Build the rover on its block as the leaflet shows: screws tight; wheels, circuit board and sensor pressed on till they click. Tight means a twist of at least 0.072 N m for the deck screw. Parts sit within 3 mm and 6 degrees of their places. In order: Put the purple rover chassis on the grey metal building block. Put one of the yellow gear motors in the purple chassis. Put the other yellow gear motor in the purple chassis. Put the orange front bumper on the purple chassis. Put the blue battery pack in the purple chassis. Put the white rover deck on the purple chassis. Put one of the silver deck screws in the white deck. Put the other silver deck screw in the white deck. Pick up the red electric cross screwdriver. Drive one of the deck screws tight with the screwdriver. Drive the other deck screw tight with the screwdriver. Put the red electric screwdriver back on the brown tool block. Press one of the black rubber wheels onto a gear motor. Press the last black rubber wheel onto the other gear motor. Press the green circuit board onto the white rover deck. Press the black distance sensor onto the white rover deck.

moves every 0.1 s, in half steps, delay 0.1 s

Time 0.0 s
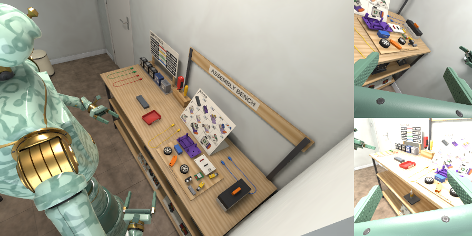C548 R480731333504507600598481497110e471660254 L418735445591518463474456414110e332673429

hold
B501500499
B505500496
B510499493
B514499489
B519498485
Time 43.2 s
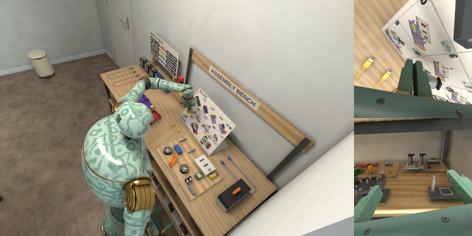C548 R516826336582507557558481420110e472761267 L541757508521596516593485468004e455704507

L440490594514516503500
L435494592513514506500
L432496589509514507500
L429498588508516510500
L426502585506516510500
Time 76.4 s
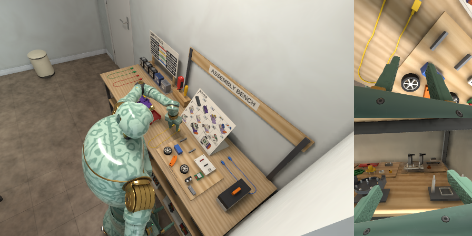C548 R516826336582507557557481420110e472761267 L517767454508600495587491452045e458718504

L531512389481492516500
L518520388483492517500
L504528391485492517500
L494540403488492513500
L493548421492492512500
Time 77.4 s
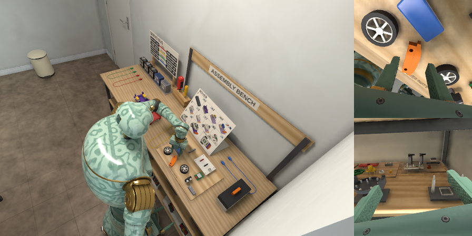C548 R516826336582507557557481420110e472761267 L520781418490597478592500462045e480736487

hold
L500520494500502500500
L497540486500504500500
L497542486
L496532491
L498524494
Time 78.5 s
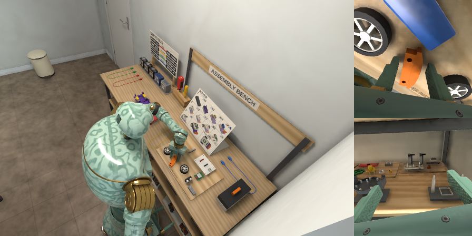C548 R516826336582507557557481420110e472761267 L519793415489597478591501459045e479742483

hold
hold
L500500500500500500474
hold
hold
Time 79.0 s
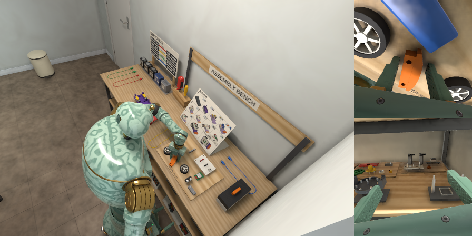C548 R516826336582507557557481420110e472761267 L519794415490597478591500459030e479743483

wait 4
L497500499
L497502499
hold
L498502501
hold
hold
L498484501
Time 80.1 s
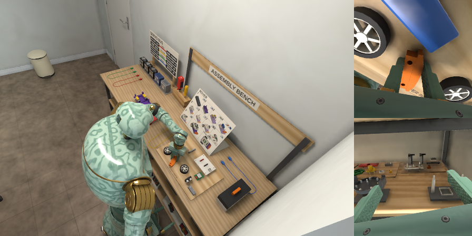C548 R516827336582507557557481420110e472761267 L519794415490597478591500459030e479743483

L499462503502500499500
L504438511503502497500
L508424527502506495500
L515430559505508490500
L519448587509508486500
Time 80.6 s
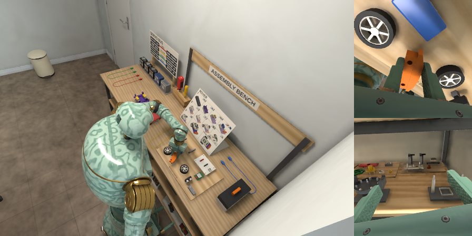C548 R516826336582507557557481420110e472761267 L520781419493598480590498457030e479733489

L512462603512508482500
L504470608515508479500
L495476612520508479500
L486480611521510481500
L479484609521510483500
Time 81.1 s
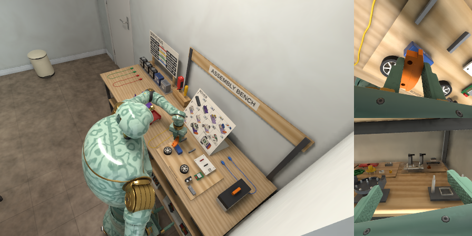C548 R516826336582507557558481420110e472761267 L522772447509599494585489449030e462721502

L474486609522510485500
L470490609522510489500
L465492608519510495500
L459496604517510500500
L457498603514510503500
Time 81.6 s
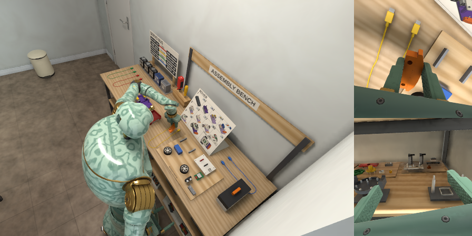C548 R516826336582507557558481420110e472761267 L514769476519598510579491439030e439712508

L454498602509510507500
L451498599504512511500
L447500596498512518500
L445502595495512519500
L442504594491510521500
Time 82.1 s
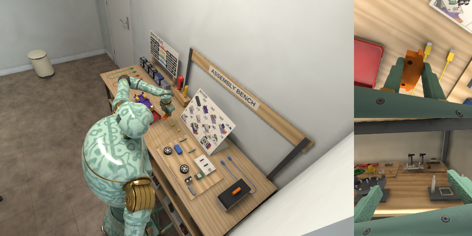C548 R516826336582507557558481420110e472761267 L501769503510599512572501431030e423705507

L438506589487510522500
L434506584483512522500
L428508580481512523500
L419514568480510521500
L414522555481510518500
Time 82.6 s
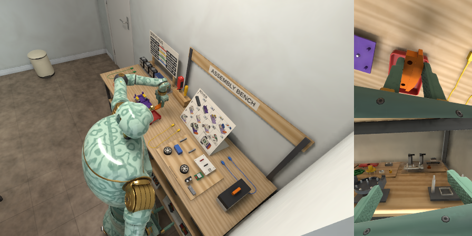C548 R516826336582507557558481420110e472761267 L484772526491600497564504423030e420703506

L416532544484510515500
L425540534487510511500
L452540519
L478534509499502503500
L493520503
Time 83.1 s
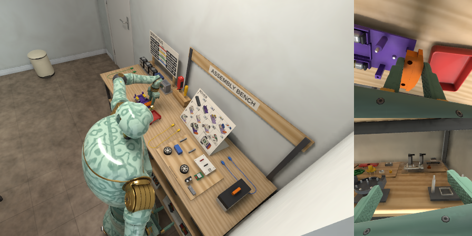C548 R516826336582507557558481420110e472761267 L466781535481597487558501419030e418704506

hold
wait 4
L502498499
hold
hold
hold
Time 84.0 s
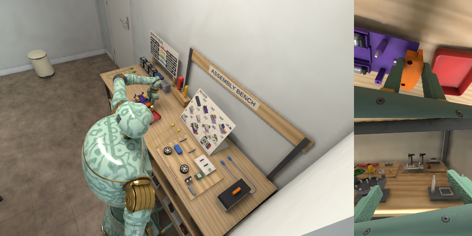C548 R516826336582507557557481420110e472761267 L466783535480597487558501418030e419704506

L497500499
L497504497498502501500
L495506498
L495506498
L493506498
L494506496
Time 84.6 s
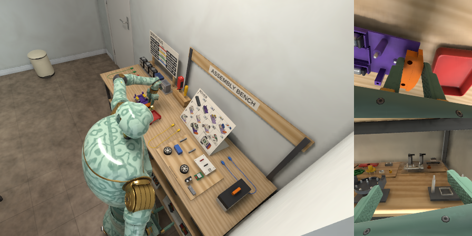C548 R516826336582507557557481420110e472761267 L464784535480597487557500418030e418704506

L497508497
L497508499
L500510500
L500510500
L500512500
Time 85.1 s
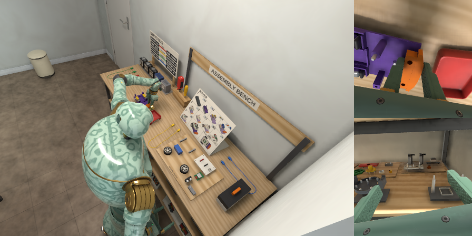C548 R516826336582507557557481420110e472761267 L464787534480597486557500418030e419705506

L500512500
L500510500
L500508500
hold
hold
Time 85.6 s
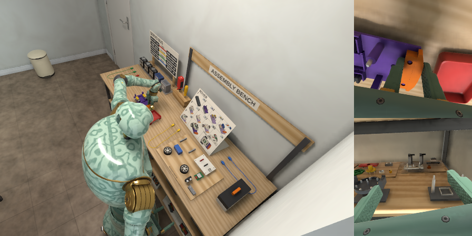C548 R516826336582507557557481420110e472761267 L464789534480597486557500418030e419706506

L500500500500500500511
hold
hold
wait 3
L503482501
L507462502499502498500
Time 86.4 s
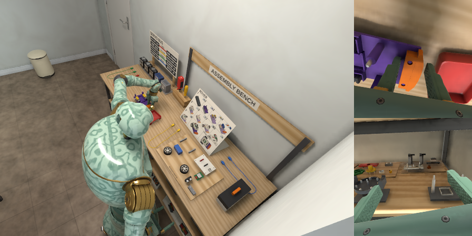C548 R516826336582507557557481420110e472761267 L464789534480597486557501418041e419705506

L519444495503502497500
L532438479507502495500
L547456451513502490500
L558482428520504486540
L561494416523504482540
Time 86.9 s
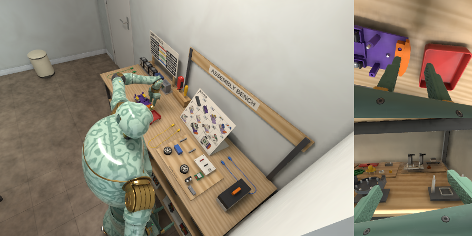C548 R516826336582507557557481420110e472761267 L472777528485599494556504417041e415701505

L563496413524504478540
L564496412521504477510
L566496412516504476500
L565496410513502478500
L564496410507502480500
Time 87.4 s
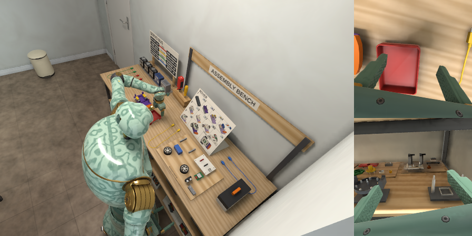C548 R516826336582507557557481420110e472761267 L489776504506599514554509416084e418703506

L563494409500502485500
L562494407496502491500e569530512
L560496406490502497500
L557496404486504503500
L554496402483502511500
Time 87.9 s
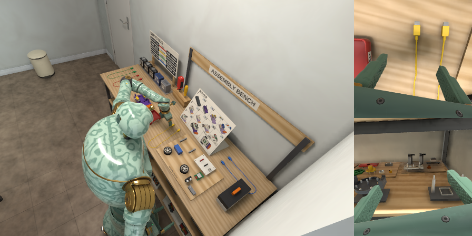C548 R516826336582507557557481420110e472761267 L506774480515598512553502415084e437712508

L554496402481502516500
L554496402478502521500
L552494402480502525500
L552494402483504528500
L548498404485504527500
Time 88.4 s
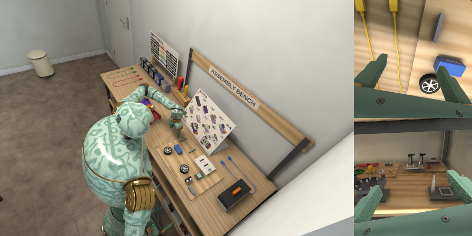C548 R516826336582507557557481420110e472761267 L520773453496600495552498415084e468719500

L541512413488502524500
L531526426492502518500
L516534453495502510500
L502534478
L496522495
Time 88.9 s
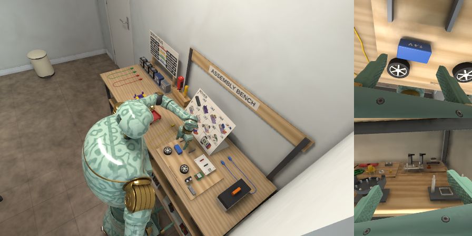C548 R516827336582507557557481420110e472761267 L528779435478597488550501413084e485725489

hold
hold
hold
L493516498502498499500
L486530497502496499500
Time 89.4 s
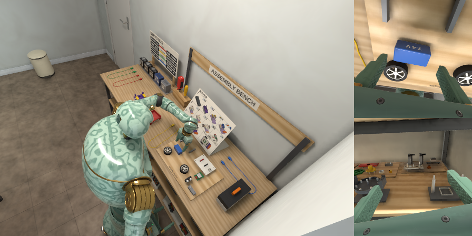C548 R516826336582507557557481420110e472761267 L528781435479597488550500414084e484726489

L488530496501496497500
L492524497
L495520498500498500500
L497516499
L497514499
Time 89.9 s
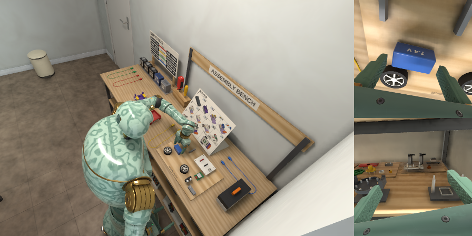C548 R516826336582507557557481420110e472761267 L525788434480597488553500415084e482730489

L497514497
L497512497
L497508499
hold
hold
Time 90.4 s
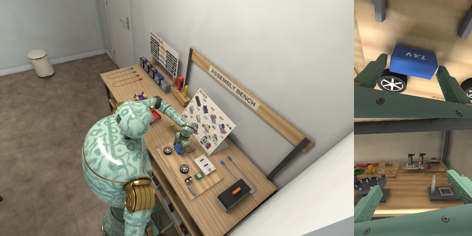C548 R516826336582507557557481420110e472761267 L525791433480597488553500415084e481731488

hold
L500500500500500500474
hold
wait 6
L497500499
hold
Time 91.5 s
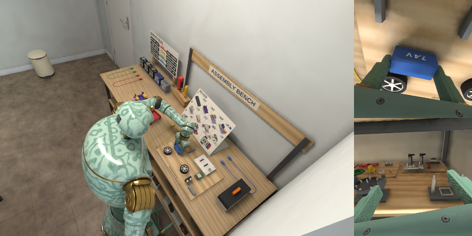C548 R516826336582507557557481420110e472761267 L525791433480597488553500415069e481731488

hold
hold
L500482500
L499460503
L501436514501500497500
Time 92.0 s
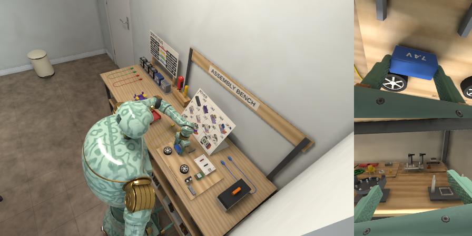C548 R516826336582507557557481420110e472761267 L524787434480597488553500415069e482729489

L504422531502500493500
L503430563504498488500
L501448590509498484500
L492462604512498480500
L484468607513498478500
